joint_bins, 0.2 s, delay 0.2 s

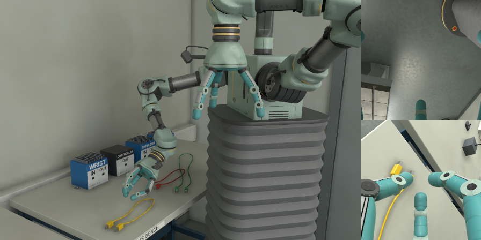R joints 80 18 -134 111 150 64 -22, 503 22 114, 65 52 -56, 76 -50 42, 24, tips 0 -20 147, 17 10 146, -17 10 146. L joints 9 121 9 120 -90 109 -95, 299 414 484, 0 0 -100, 0 -100 0, 142, tips 0 82 147, 71 -41 147, -71 -41 147. Torso joints 487. Base. Camera 537 1131 627, -19 -96 -22, -98 19 1

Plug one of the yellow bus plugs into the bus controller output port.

116 122 131 107 126 117 133 43 128 128 128 128 128 128 128 128 128 128 128 128 128 128 128 128 255 128 128 128 128 128 128 128 128 128 128 128 128 128
